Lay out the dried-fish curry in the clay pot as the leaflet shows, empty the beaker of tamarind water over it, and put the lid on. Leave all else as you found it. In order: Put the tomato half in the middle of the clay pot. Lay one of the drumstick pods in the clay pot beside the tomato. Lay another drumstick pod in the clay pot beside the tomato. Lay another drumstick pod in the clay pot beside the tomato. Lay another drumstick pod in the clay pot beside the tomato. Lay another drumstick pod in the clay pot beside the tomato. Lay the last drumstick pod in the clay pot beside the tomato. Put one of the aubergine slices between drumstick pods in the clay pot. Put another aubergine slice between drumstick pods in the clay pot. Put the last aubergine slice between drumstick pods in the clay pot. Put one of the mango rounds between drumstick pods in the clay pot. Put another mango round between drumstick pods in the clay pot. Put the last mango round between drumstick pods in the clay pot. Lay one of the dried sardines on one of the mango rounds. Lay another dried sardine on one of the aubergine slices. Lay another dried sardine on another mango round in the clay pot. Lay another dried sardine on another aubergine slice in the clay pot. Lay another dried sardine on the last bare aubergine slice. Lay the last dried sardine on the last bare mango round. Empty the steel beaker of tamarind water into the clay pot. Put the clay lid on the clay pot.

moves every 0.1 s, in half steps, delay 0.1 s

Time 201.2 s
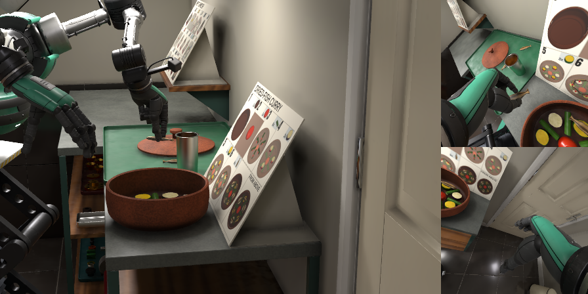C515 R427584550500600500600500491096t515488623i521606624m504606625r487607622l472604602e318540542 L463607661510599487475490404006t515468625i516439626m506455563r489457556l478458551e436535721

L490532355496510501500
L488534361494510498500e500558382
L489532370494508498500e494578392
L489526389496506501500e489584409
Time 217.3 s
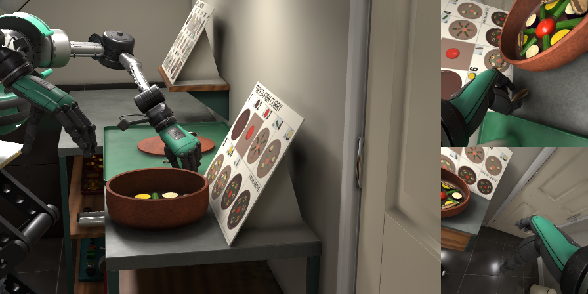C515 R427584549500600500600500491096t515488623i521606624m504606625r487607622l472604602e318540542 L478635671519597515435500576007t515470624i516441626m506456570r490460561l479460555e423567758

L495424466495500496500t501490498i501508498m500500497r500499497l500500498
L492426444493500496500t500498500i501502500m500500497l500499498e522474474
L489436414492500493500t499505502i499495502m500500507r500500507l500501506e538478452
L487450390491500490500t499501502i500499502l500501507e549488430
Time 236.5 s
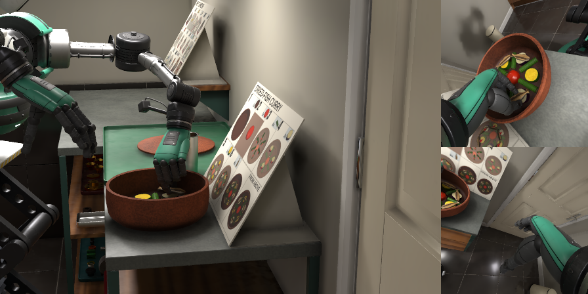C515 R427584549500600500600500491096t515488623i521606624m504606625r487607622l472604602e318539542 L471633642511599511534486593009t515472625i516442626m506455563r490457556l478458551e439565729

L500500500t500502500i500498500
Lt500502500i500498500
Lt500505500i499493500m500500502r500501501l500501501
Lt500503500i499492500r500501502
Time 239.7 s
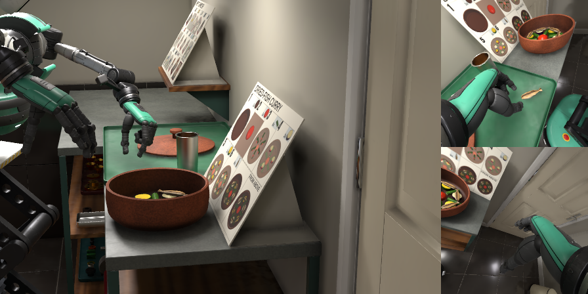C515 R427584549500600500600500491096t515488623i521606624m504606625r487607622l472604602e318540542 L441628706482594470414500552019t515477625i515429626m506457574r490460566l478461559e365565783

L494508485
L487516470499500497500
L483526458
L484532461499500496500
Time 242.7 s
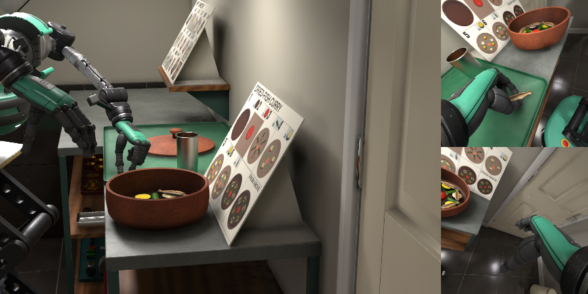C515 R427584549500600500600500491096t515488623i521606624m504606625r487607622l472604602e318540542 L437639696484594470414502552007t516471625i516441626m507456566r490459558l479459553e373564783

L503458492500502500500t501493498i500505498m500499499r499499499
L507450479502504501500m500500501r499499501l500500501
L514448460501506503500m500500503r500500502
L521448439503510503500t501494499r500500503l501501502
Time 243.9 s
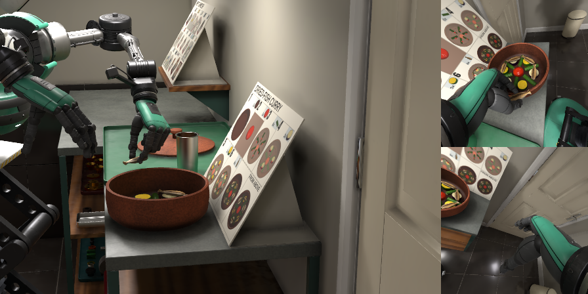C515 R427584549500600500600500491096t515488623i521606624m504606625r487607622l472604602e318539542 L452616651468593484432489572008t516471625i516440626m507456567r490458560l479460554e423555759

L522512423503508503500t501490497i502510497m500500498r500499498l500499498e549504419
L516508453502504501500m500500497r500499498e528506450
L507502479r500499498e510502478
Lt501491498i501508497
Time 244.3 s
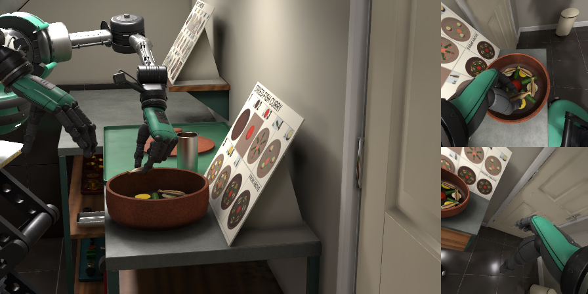C515 R427584549500600500600500491096t515488623i521606624m504606625r487607622l472604602e318539542 L456618636464593489437485576007t516470624i516441626m506456565r490458558l478459552e434554741

Lt500494499i500506498
Lt501494499i500505499m500500502r500501501l500501501
Lm500500503r500501502l500501502
L502500501r500501502
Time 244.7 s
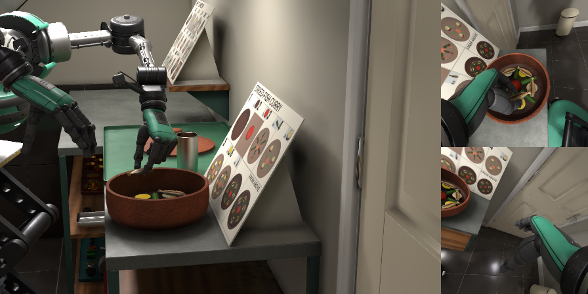C515 R427584549500600500600500491096t515488623i521606624m504606625r487607622l472604602e318539542 L456618637465593488436485576008t516470625i515440626m506456565r490458558l478459552e434555741

hold
hold
L499520508
L499542515
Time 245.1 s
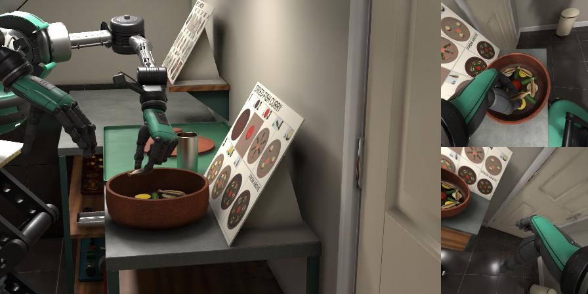C515 R427584549500600500600500491096t515488623i521606624m504606625r487607622l472604602e318539542 L456618637465593488436486576008t516470625i515440626m506456567r490459559l478460554e434555741

L497556514
L497554509t500495499i501507498m500500501r500500501l501500501
L499544504
L499532502t500496499i501505498
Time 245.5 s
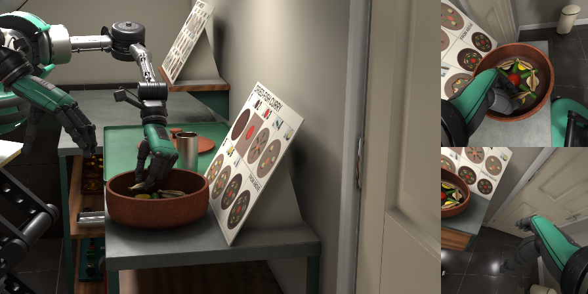C515 R427584549500600500600500491096t515488623i521606624m504606625r487607622l472604602e318539542 L456630639465593488436485576008t516471625i516440626m506456567r490459560l479460554e434560742

L500518500t500498500i500501500l500500499e503502497
L500508500t501500500i500499500m500500499r500500499
L500502500t500501500i499498500
Lt500502500i500498500
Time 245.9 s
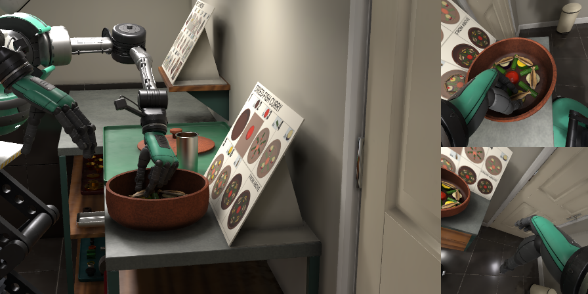C515 R427584549500600500600500491096t515488623i521606624m504606625r487607622l472604602e318540542 L456633639465593488436485576009t517472625i515439626m506456567r490459560l479460554e434561741

Lt500502500i500497500
Lt500505500i500493500m500500501r500500501l500500501
Lt499504499i499493499m500500502r500500502l500501502
Lt499501499m500499503l501502503
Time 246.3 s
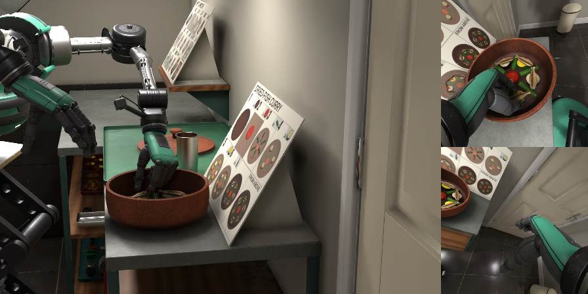C515 R427584549500600500600500491096t515488623i521606624m504606625r487607622l472604602e318540542 L456633639465593488436486576017t516476625i515433626m506456568r490459560l478460555e434561741

Li500498500m500499503r500500502l501502503
L500494500m500500502r500500502
L500484500i500501500m500500502r500500502l500500502
L499470502m500500502r500500502
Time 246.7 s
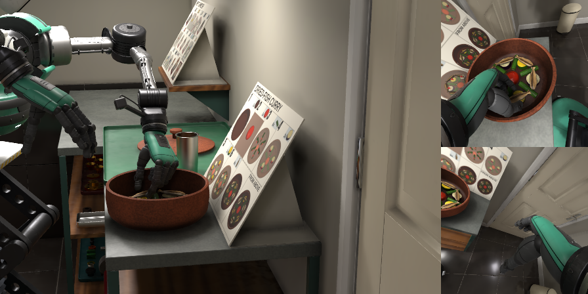C515 R427584549500600500600500491096t515488623i521606624m504606625r487607622l472604602e318540542 L456632639465593488436486576018t516475624i515431626m507455570r490459563l479462557e434561742

L500458506r500500502
L504452520498496499500t500506500i500494500m500500502l500499501
L508450539495488502500t499511500i500489500r500501501
L512450563492478506500t500512500i500488500m500501501r500501501e459482564
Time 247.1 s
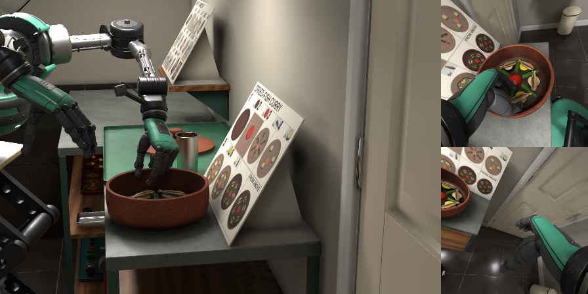C515 R427584549500600500600500491096t515488623i521606624m504606625r487607622l472604602e318540542 L456624642466593487435487575022t515478624i515428625m507455573r490459565l479461559e433558744

L515450581489470507500t500508500m500501501e443488580
L518448597485460507500e421492596
L518450610480452510500e404502596
L519450617478444509500
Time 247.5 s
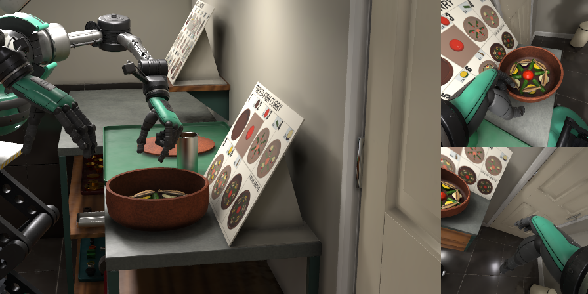C515 R427584549500600500600500491096t515488623i521606624m504606625r487607622l472604602e318540542 L460612661467588466417490555036t515488624i515418625m507456574r490460566l479461559e416555765

L516458620477440507500
L518464620473438504500
L518472620472438501500
L517478618475440500500
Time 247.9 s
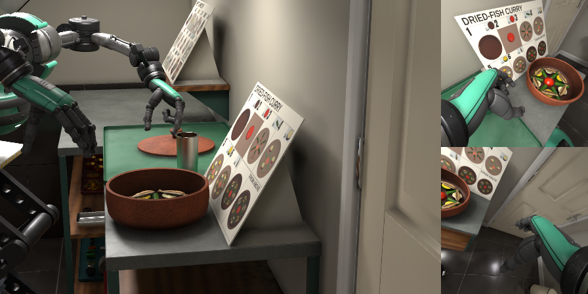C515 R427584549500600501600500491096t515488623i521606624m504606625r487607622l472604602e318540542 L464605682482580443403494522036t515488624i515418625m507456574r490460566l479461559e396559778

L516486613476444496500
L514496606479448495500
Re500500500 L512506595481452494500e408520503
L509520573484458492500
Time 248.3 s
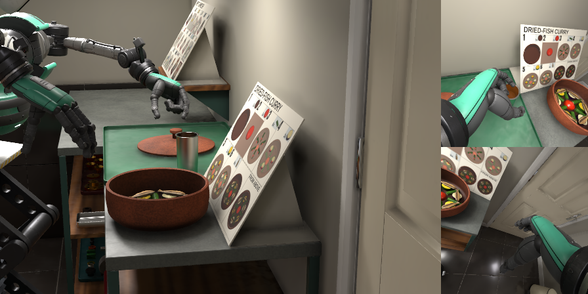C515 R427584549500600500600500491096t515488623i521606624m504606625r487607622l472604602e318540542 L467602705510569429401497484036t515488624i515418625m507456574r490460566l479461559e371563784

L505538546487468494500
L502554524491474495500
L501556515493478496500
L501552511493480496500
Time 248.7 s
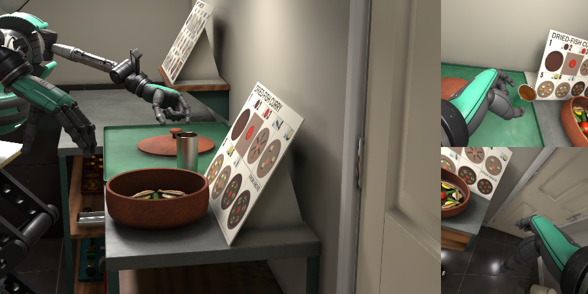C515 R427584549500600500600500491096t515488623i521606624m504606625r487607622l472604602e318540542 L469610713529562427407499462036t515488624i515418625m507456574r490460566l479461559e361566783

L499548508493482496500
L499536504497488497500
L500518500499494497500
hold
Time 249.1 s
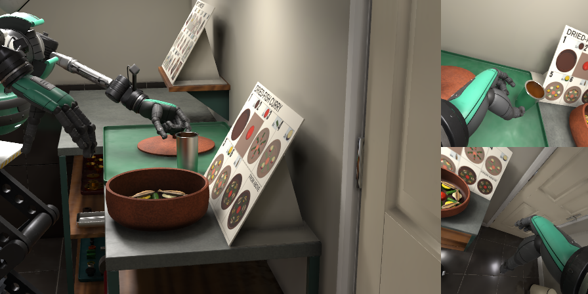C515 R427584550500600500600500491096t515488623i521606624m504606625r487607622l472604602e318540542 L469619715537559428411500454036t515488624i515418625m507456574r490460566l479461559e361571783

hold
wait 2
Lt500503501i501496501m499500505r500500501
Lt500510501i502489501m499497521r499501514l501502505
Lt500518500i504481500m498477542r498489539l501500526
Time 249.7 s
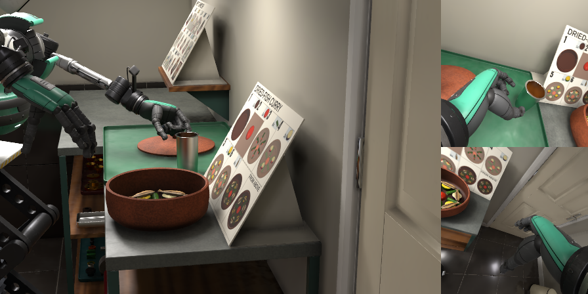C515 R427584549500600500600500491096t515488623i521606624m504606625r487607622l472604602e318540542 L469619715538559428412500453037t515489624i515417626m506456575r490460566l479461559e361571783

Lt500519498i505482498m498446544r496456553l497476546
Lt500514498i504488498m499448528r498440540l492441538
Lm500465508r499451515l492438515
Lm500483499r501473500l496463498
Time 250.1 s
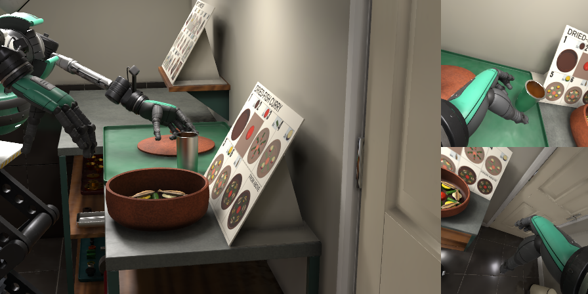C515 R427584549500600500600500491096t515488623i521606624m504606625r487607622l472604602e318540542 L469619715538559428412500453091t515510624i520397625m504411626r487422622l476437607e361571783

Lm500491499r500487498l500487495
L501500498l501496498
L506510489l500496498e525492502
L514522477l500498499e550488502
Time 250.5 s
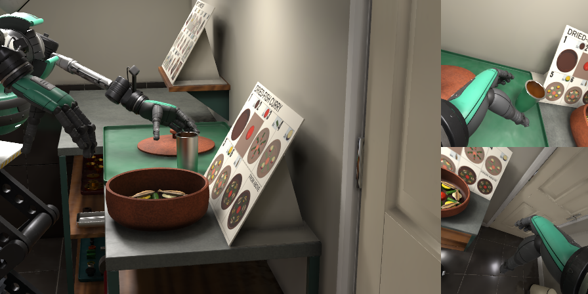C515 R427584549500600500600500491096t515488623i521606624m504606625r487607622l472604602e318540542 L469619715538559428412500453096t515512623i521394624m504394625r487394622l472399604e361571783

L522530465l500498499e573480504
L526526460t500493501i500507501m500503500r500503500l500501501e587472500
L524522462t500491501i500510501m500509500r500509500l500505503e584470495
L520514465t500492501m500512500r500512500l500508504
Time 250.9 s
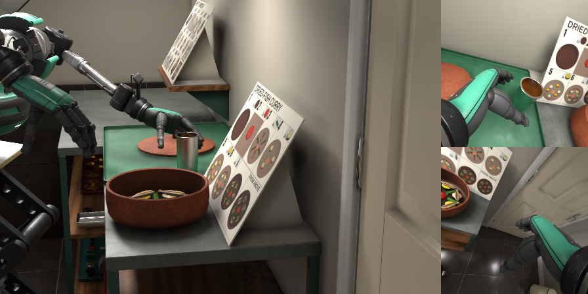C515 R427584549500600500600500491096t515488623i521606624m504606625r487607622l472604602e318540542 L473624708537559428411500453096t515511623i521396624m504394625r487394622l472396602e374567783

L515508474t500494500i500506500m500505500r500504500l500507504
L511504480t500498500i500502500r500504500l500503501
L508500490t500494501i500504501m500501500l500502501
Lt500499500i500501500m500503500
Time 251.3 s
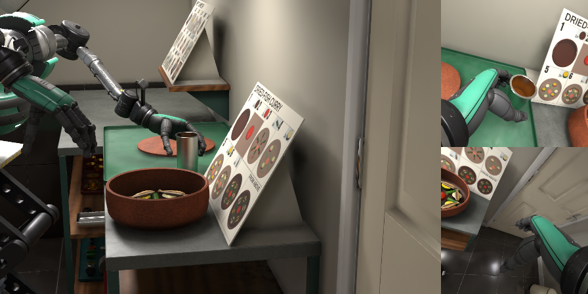C515 R427584549500600500600500491096t515488623i521606624m504606625r487607622l472604602e318540542 L477626703538559428412500453082t515501624i521406625m504403625r487403622l472405607e385563782

hold
Lt500499500i500502500m500502500r500502500l500503501
Lt500495500i500506500m500505500r500505500l501504502
Lm500505500
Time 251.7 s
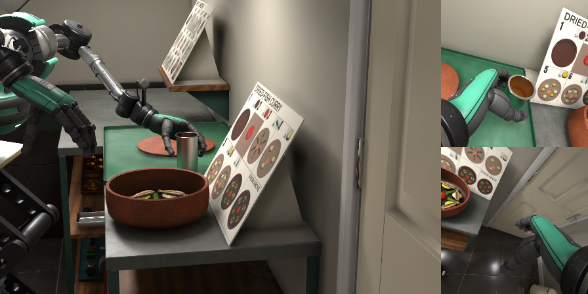C515 R427584549500600500600500491096t515488623i521606624m504606625r487607622l472604602e318540542 L477626702538559428412500453077t515499624i521408625m504406625r487407622l472407608e386563781

Lt500496500i500505500m500505500r500505500l500507501
Lt500496500i500506500m500505500r500505500l500504500
Lt500496500m500505500r500505500l499502500
Lt500496500i500505500m500505500r500505500l499498499
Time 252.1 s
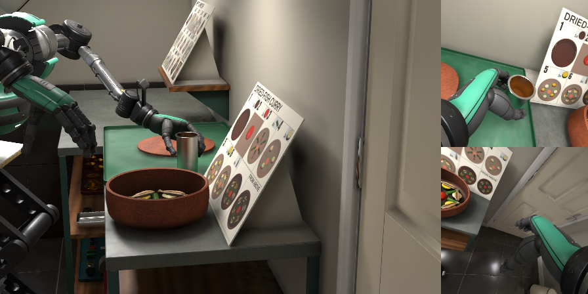C515 R427584549500600500600500491096t515488623i521606624m504606625r487607622l472604602e318540542 L477626702538559428412500453064t515493625i521416625m504413625r487413622l473417611e386563781

Lt500496500i500505500m500505500r500505500l499497498
Lt500496500i500505500m500505500r500505500l499496498
Lt500496500i500501500m500505500r500505500l499496498
Lt500496500i500499500m500505500r500505500l499492498
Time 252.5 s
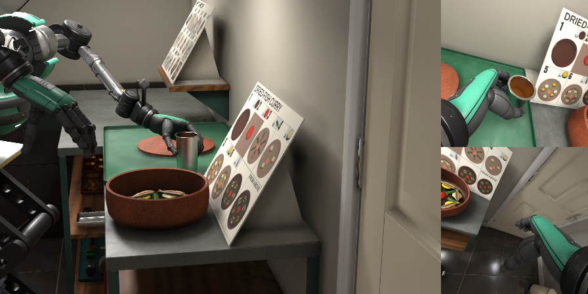C515 R427584549500600500600500491096t515488623i521606624m504606625r487607622l472604602e318540542 L477626702538559428412500453054t515489624i521421625m504419625r488419622l473418611e386563781

Lt500499500i500501500m499500500r500505500
Lt500487498i500508499m500503499r500504500
Lt501474495i500515498m500507498l500499500
Lt502465492i500518497m501510498r500505499
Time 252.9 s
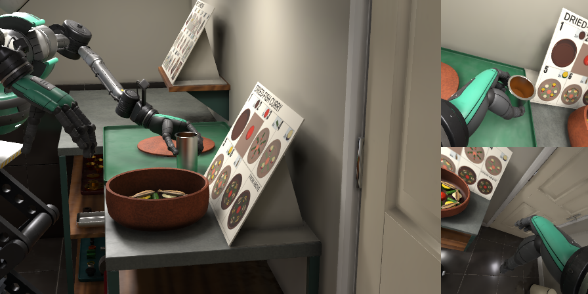C515 R427584549500600500600500491096t515488623i521606624m504606625r487607622l472604602e318540542 L477626702538559428412500453050t515486624i521422625m504420625r487424622l472410609e386563781

Lt502467492
Lt502466491i499520496m500512497r500506499l500501500
hold
hold
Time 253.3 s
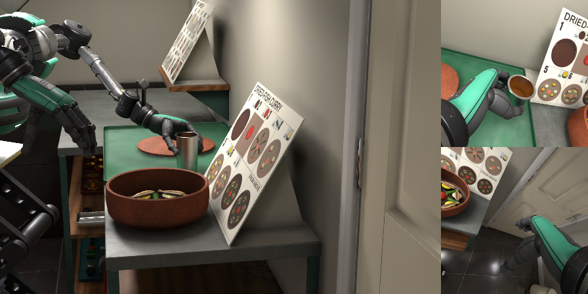C515 R427584549500600500600500491096t515488623i521606624m504606625r487607622l472604602e318540542 L477626702538559428412500453049t516485624i521422625m504420625r487425622l472412609e386563781

Lm501512498l500501500
L500494500
L500484500
L499470497r501505499l500501500
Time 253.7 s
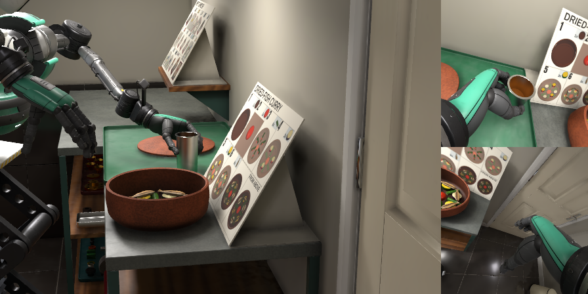C515 R427584549500600500600500491096t515488623i521606624m504606625r487607622l472604602e318540542 L477626702538559428412500453049t516485624i521422625m504421625r487425622l472413609e386563781

L498458493
L501450479
L503446461500502500500e514494496
L505446441500506500500e535492491
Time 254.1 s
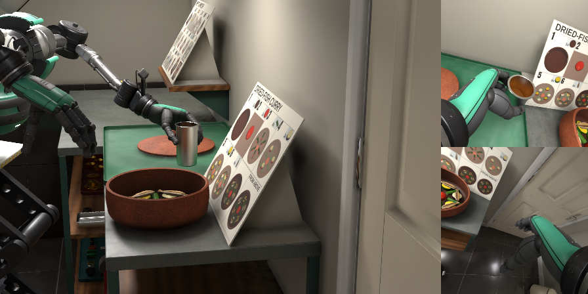C515 R427584550500600500600500491096t515488623i521606624m504606625r487607622l472604602e318540542 L477617699538559428412500453049t516485624i521422625m504421625r487425622l472414609e384563782

L506448426500508500500e555486483
L507448418500508500500e568482475
L506452413501508498500e577476467
L505460411500508500500
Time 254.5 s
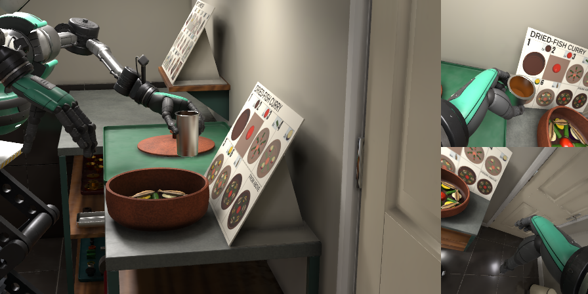C515 R427584549500600500600500491096t515488623i521606624m504606625r487607622l472604602e318540542 L479607684534559427409500458049t516485624i521422625m504421625r487425622l472414609e394560779

L506462407500510500500
L509468406500510500500
L507474405501510498500e578474440
L507480405501510498500e573474436
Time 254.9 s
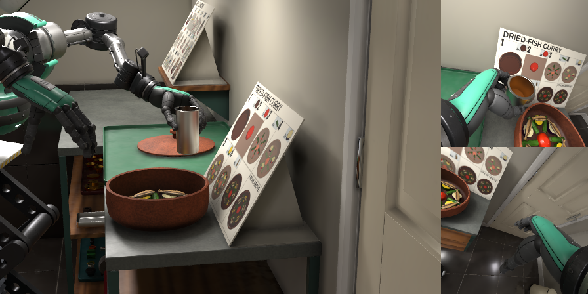C515 R427584549500600500600500491096t515488623i521606624m504606625r487607622l472604602e318540542 L480600665529559425407500464049t516485624i521422625m504421625r487425622l472414609e410555770

L508482403500508500500e571480429
L506488407500508500500e563484426
L506496415500506500500
L506492426499506497500
